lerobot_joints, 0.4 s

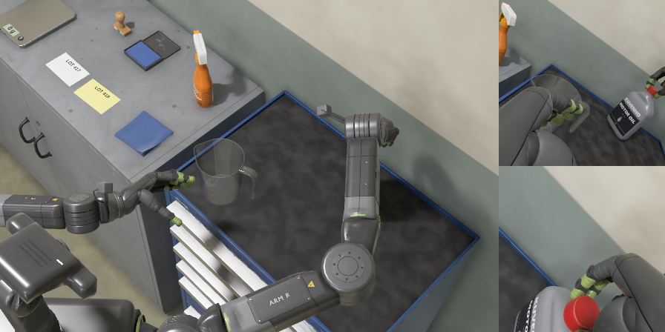R joints 124 69 -117 66 81 -65 29, 524 -617 225, 2 -1 -100, 85 -53 2, 28, tips 3 25 122, 25 66 125, 7 71 125, -10 42 56, -22 42 51. L joints 76 19 -83 116 23 -42 136, 380 -199 212, -16 -93 -34, -99 17 0, 96, tips 15 9 124, 21 -102 125, 4 -103 125, -13 -103 121, -28 -102 103. Torso joints 382. Camera -429 -344 1480, 58 0 -81, 1 -100 1
{"right_j1.pos": 123.9, "right_j2.pos": 69.3, "right_j3.pos": -117.0, "right_j4.pos": 66.4, "right_j5.pos": 80.7, "right_j6.pos": -65.0, "right_j7.pos": 29.4, "right_grip.pos": 30, "right_thumb_x.pos": 2.9, "right_thumb_y.pos": 25.0, "right_thumb_z.pos": 122.4, "right_index_x.pos": 24.7, "right_index_y.pos": 65.8, "right_index_z.pos": 125.3, "right_middle_x.pos": 6.6, "right_middle_y.pos": 70.9, "right_middle_z.pos": 125.1, "right_ring_x.pos": -9.7, "right_ring_y.pos": 42.5, "right_ring_z.pos": 56.0, "right_little_x.pos": -21.9, "right_little_y.pos": 41.5, "right_little_z.pos": 51.3, "left_j1.pos": 75.6, "left_j2.pos": 18.5, "left_j3.pos": -82.9, "left_j4.pos": 116.0, "left_j5.pos": 23.3, "left_j6.pos": -41.7, "left_j7.pos": 135.6, "left_grip.pos": 100, "left_thumb_x.pos": 15.0, "left_thumb_y.pos": 9.0, "left_thumb_z.pos": 123.9, "left_index_x.pos": 21.2, "left_index_y.pos": -102.2, "left_index_z.pos": 125.4, "left_middle_x.pos": 4.2, "left_middle_y.pos": -102.9, "left_middle_z.pos": 125.3, "left_ring_x.pos": -12.7, "left_ring_y.pos": -102.6, "left_ring_z.pos": 121.3, "left_little_x.pos": -27.6, "left_little_y.pos": -101.7, "left_little_z.pos": 103.4, "t1.pos": 382.2}

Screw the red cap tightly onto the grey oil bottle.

{"right_j1.pos": 124.0, "right_j2.pos": 69.5, "right_j3.pos": -116.8, "right_j4.pos": 66.5, "right_j5.pos": 80.6, "right_j6.pos": -65.0, "right_j7.pos": 29.2, "right_grip.pos": 14, "right_thumb_x.pos": 14.1, "right_thumb_y.pos": 61.6, "right_thumb_z.pos": 107.8, "right_index_x.pos": 21.1, "right_index_y.pos": 46.3, "right_index_z.pos": 118.3, "right_middle_x.pos": 5.3, "right_middle_y.pos": 50.7, "right_middle_z.pos": 117.3, "right_ring_x.pos": -9.8, "right_ring_y.pos": 42.3, "right_ring_z.pos": 56.0, "right_little_x.pos": -21.3, "right_little_y.pos": 40.8, "right_little_z.pos": 52.1, "left_j1.pos": 75.6, "left_j2.pos": 18.6, "left_j3.pos": -82.9, "left_j4.pos": 116.1, "left_j5.pos": 23.2, "left_j6.pos": -41.8, "left_j7.pos": 135.6, "left_grip.pos": 100, "left_thumb_x.pos": 15.0, "left_thumb_y.pos": 8.9, "left_thumb_z.pos": 124.0, "left_index_x.pos": 21.2, "left_index_y.pos": -101.6, "left_index_z.pos": 125.2, "left_middle_x.pos": 4.2, "left_middle_y.pos": -103.3, "left_middle_z.pos": 125.2, "left_ring_x.pos": -12.8, "left_ring_y.pos": -102.5, "left_ring_z.pos": 121.3, "left_little_x.pos": -28.2, "left_little_y.pos": -102.1, "left_little_z.pos": 103.9, "t1.pos": 382.3}
